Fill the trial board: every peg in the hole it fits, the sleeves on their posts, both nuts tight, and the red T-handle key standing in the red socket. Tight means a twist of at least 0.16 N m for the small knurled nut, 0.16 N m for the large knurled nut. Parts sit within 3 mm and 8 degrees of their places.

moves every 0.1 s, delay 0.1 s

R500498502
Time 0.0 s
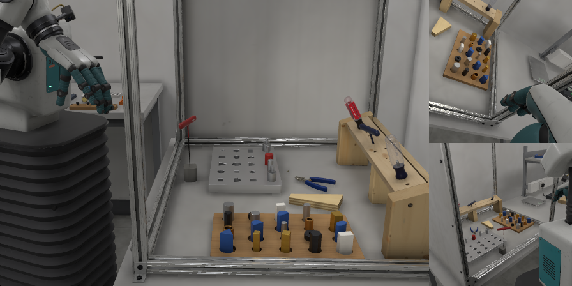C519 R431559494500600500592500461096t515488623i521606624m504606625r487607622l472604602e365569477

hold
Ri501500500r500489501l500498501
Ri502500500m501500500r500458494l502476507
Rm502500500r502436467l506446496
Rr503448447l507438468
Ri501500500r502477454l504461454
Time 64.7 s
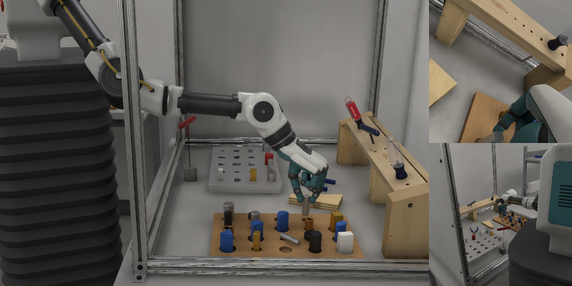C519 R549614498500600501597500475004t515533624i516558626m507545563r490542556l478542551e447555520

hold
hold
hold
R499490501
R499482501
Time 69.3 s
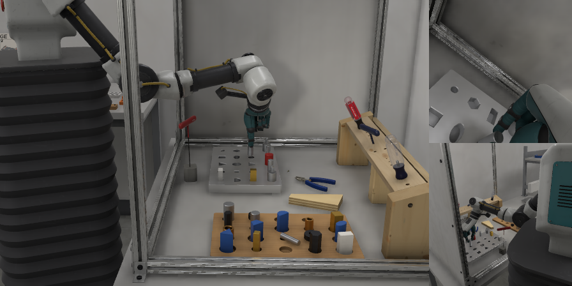C519 R525614595499600504504496600004t515533624i516558626m507545562r490543556l478542551e450562560

R499501500
R499502500
R499503500
R499504500
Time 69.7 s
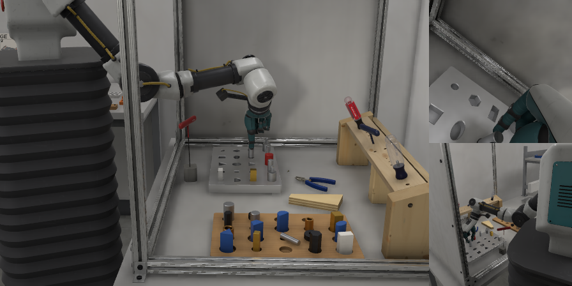C519 R525616595499600503504497600004t515533624i516558626m507545562r490543556l478542551e450562560

R498505500
R499505500
R499506500
hold
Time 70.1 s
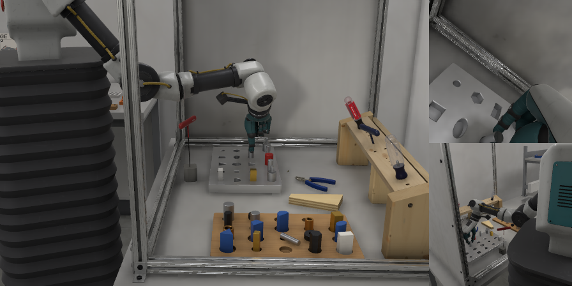C519 R525619594499600503504497600004t515533624i516558626m507545562r490543556l478542551e450561560

hold
hold
R498499500500500500500t500506498i501493497
Rt499500500i500499500
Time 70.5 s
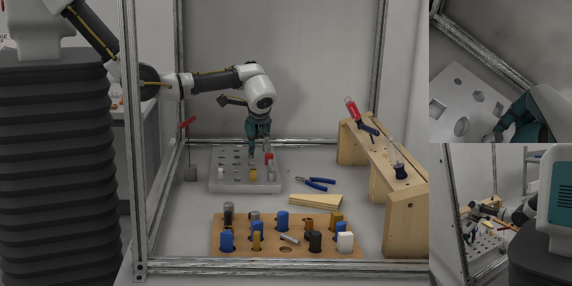C519 R525620594499600503504497600004t515533624i516558626m507545562r490543556l478542551e450561560

Rt500498500i500502500
R499498501t500496500i499504500
Rt500492500i499509499m500500502r500499502l500499501
Rt500494500i499509499m500497504r500500504l500499504
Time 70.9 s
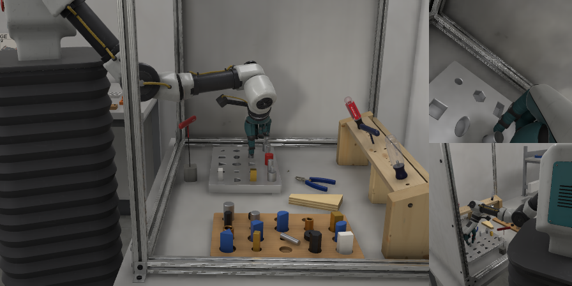C519 R525620594499600503504497600009t515530624i515561626m507545562r490543556l478542551e450561560

Rt500498500i500505500m500499505r500499504l500499503
Rm500499508r501497504l501499505
Ri500498500r500498504l501499504
Rt500501500r500498504l501499504
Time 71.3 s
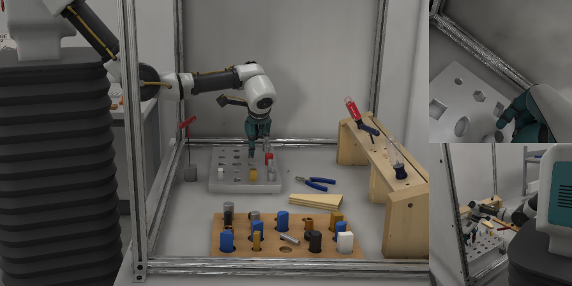C519 R525620594499600503504497600015t515526624i515568626m507543569r490540561l478540556e450561560

Rm499500502r500500502
Rm499500502r500500502
Rl500500501
R499494500m500500502r500500502
R499487500
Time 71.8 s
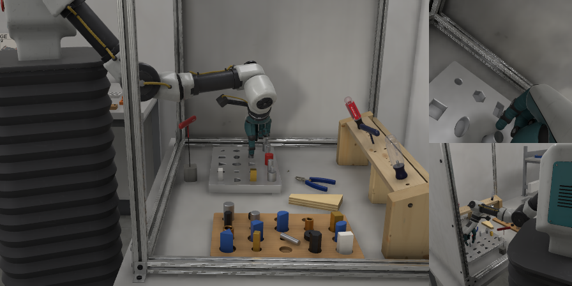C519 R525620595499600503504497600014t515527624i515567626m506543573r490540565l479539559e450561560

R498480498
R498476493500502500500
R499478482500504500500
R500487470499506500500
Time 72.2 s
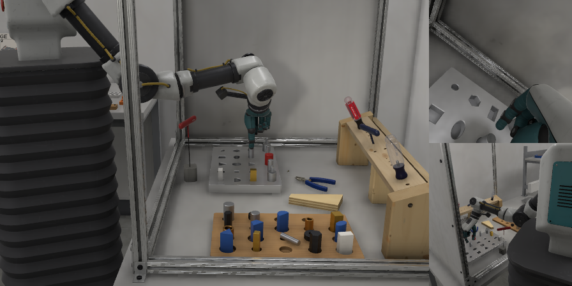C519 R525612592499600503506497600014t515527624i515567626m506543574r490540566l479539560e448563556

R499495461499508500500
R499498455499510500500
R499498451499510500500
R499498451499510500500
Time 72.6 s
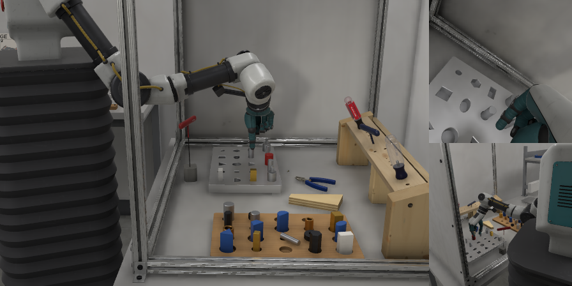C519 R525610575500600502518498598014t515527624i515567626m506543574r490540566l479539560e444564541

R499498453499510500500
R500497456499510500500
R500497460499509500500
R499497464500508500500
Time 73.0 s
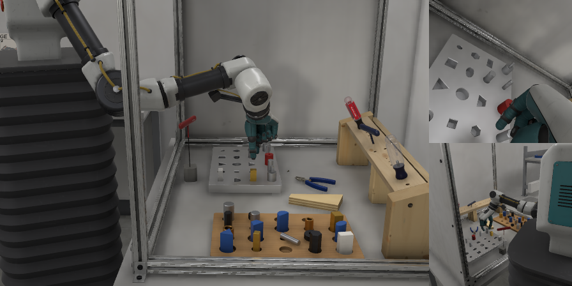C519 R525609555500600501533499595014t515527624i515567626m506543574r490540566l479539560e440561525

R497498466500509500500
R497499466500511500500
R496499464499512500500
R496499459499514500500
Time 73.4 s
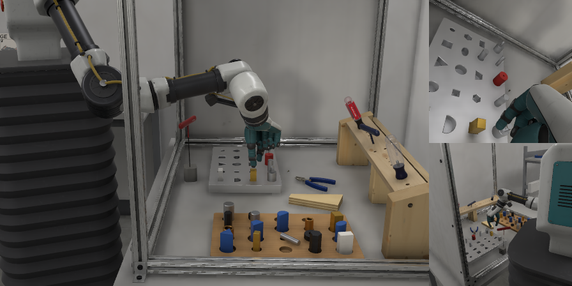C519 R524609540500600501546500589014t515527624i515567626m506543574r490540566l479539560e436557512

R496500455500515499500
R495500453500516499500
R495500457500516500500
R496499464500514500500
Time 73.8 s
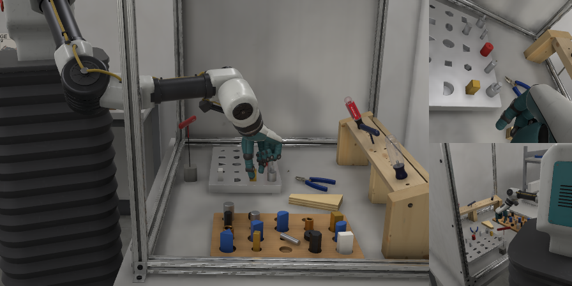C519 R522610521500600500564500577014t515527624i515567626m506543574r490540566l479539560e429548498

R498499472500510500500
R498499480500507500500
R498499488500504500500
R499498495499502500500
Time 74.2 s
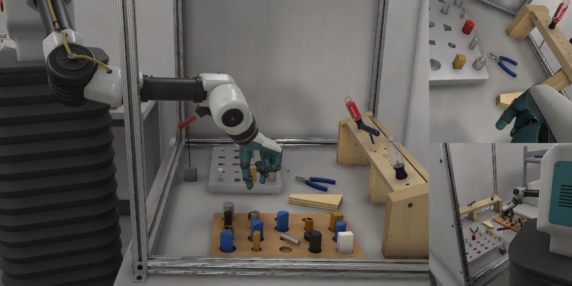C519 R521610510500600501574499567014t515527624i515567626m506543574r490540566l479539560e427543493

hold
hold
R499499502
B497499496
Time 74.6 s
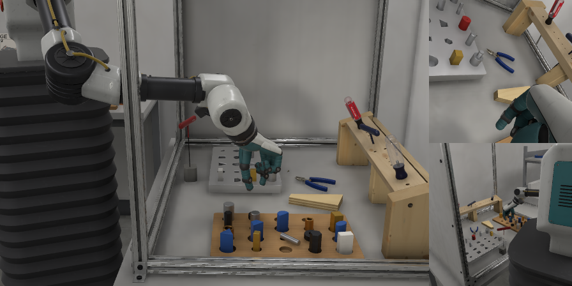C519 R521610509500600500575500566014t515527624i515567626m506543574r490540566l479539560e427543493

B490495486
B482490475
B477488469
B479489473
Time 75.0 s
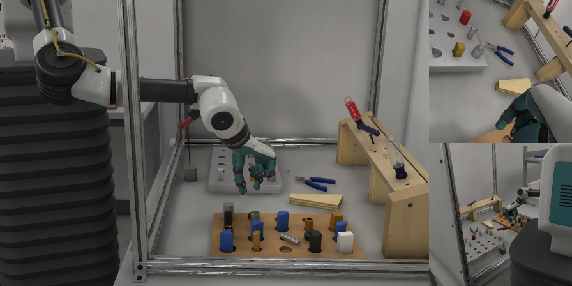C519 R513610498500600500578500562014t515527624i515567626m506543574r490540566l479539560e415543485

B488494484
hold
hold
hold
